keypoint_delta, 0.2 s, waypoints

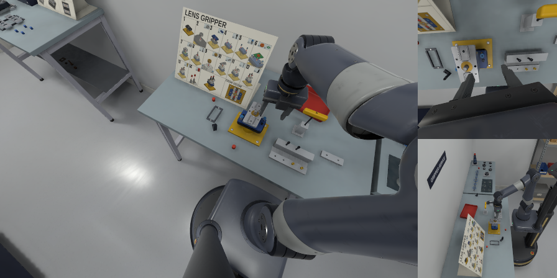R 222 448 317, 0 100 0, 96 0 -29, 63. Base. Head 30 64. Camera 611, 0 90 44, 100 0 0

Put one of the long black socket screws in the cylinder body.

R535515474500501487506500515 B500500500 E499500
